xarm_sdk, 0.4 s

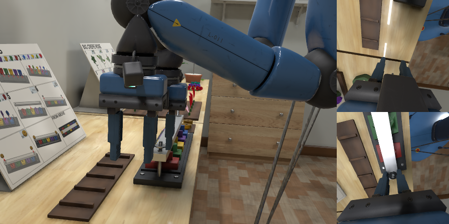R 360 102 808, 0 0 -100, -100 0 0, 23. L 380 288 840, 0 0 -100, -100 0 0, 42. Camera 264 846 1016, 11 -98 -19, -99 -12 5
right.set_servo_cartesian([359.6, 101.9, 807.8, 179.8, 0.2, -90.2])
right.set_gripper_position(212)
left.set_servo_cartesian([380.2, 288.0, 839.7, 180.0, 0.0, -90.2])
left.set_gripper_position(378)

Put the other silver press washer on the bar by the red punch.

right.set_servo_cartesian([359.1, 101.9, 801.9, 179.9, 0.2, -90.2])
right.set_gripper_position(189)
